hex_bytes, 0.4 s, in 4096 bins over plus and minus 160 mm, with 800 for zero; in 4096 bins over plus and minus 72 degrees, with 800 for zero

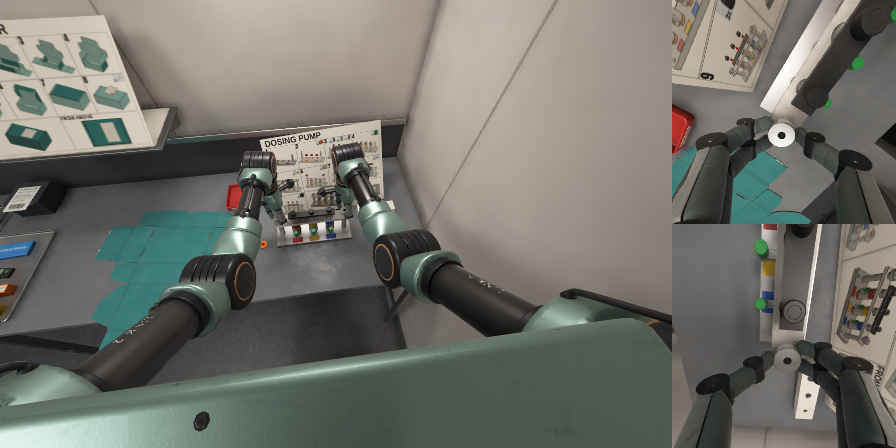R 29 686 494, 0 100 0, -27 0 96, 21, tips 0 -18 145, 12 21 146, -12 20 146. L -193 685 465, -1 100 0, 61 0 -79, 21, tips 0 19 145, 12 -20 146, -12 -19 146. Base. Head -7 57. Camera 806, 0 84 54, 100 0 0

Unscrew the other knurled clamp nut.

7EC8037FC7FF7FD5CFF338008008008008008008008008008117FD8028048045CDF2A8007E47F5800800800800800800800800800800800
